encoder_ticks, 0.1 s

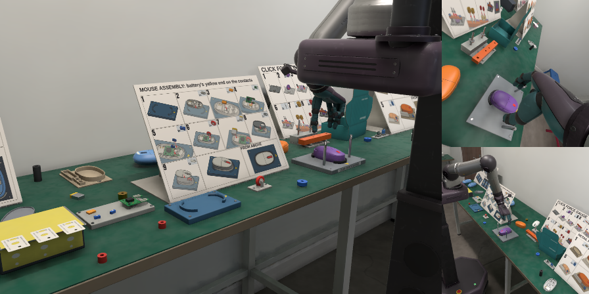R joints 64 70 40 118 60 -68 -27, 365 -258 918, -1 0 -100, 0 -100 0, 72, tips 15 3 125, 24 90 125, 7 90 125, -10 40 66, -21 39 60. Torso joints 869. Base. Camera -364 778 1187, 73 -63 -27, -65 -76 1
2774,2843,2500,3388,2734,1274,1741,72,15,3,125,24,90,125,7,90,125,-10,40,66,-21,39,60,869,0,0,2048

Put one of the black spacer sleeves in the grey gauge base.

2726,2851,2523,3368,2778,1248,1743,72,15,3,125,24,90,125,6,91,125,-10,40,65,-21,39,60,869,0,0,2048
